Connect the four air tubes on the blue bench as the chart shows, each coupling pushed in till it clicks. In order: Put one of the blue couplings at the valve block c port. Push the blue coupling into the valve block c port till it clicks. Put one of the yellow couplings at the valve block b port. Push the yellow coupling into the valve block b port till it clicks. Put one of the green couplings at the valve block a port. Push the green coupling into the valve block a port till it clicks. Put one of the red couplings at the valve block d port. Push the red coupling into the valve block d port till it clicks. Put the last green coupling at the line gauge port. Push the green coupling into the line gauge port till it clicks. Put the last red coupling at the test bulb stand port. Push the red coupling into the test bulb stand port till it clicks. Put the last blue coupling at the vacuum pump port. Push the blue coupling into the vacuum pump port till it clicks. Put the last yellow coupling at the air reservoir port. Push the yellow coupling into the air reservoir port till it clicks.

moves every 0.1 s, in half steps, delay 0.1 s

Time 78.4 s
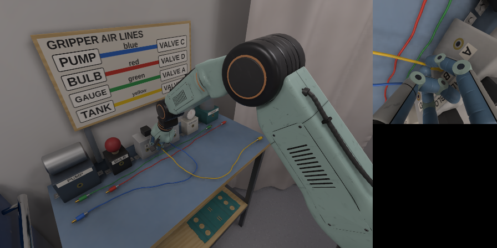C533 R464625405470590532440456567023t500528601i509488641m492487641e529521329

R512502486
R508500490i487505496
R503500497i487500493m513499493
Ri487497493m513497493
Rt500500501
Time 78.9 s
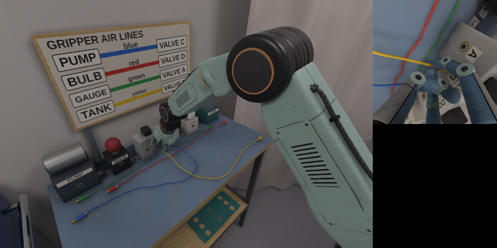C533 R466625403470589533440455566014t500528600i509499645m492499645e530518328

Rt500500502i506504500m493505501
Ri508505500m492505500
Ri508505499m492505499
Ri508506499m492505499
Rt500500498i509509501m490509501
Ri506508502m493508502
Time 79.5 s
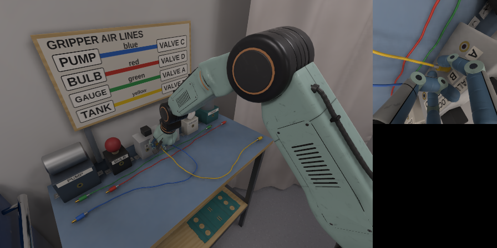C533 R466625402470589533440455566027t500528602i518505644m483504644e530518327

Ri503506502m496506502
Ri500503502
Rt500500501i499501501m501501501
hold
Rt500500502
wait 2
R499484491
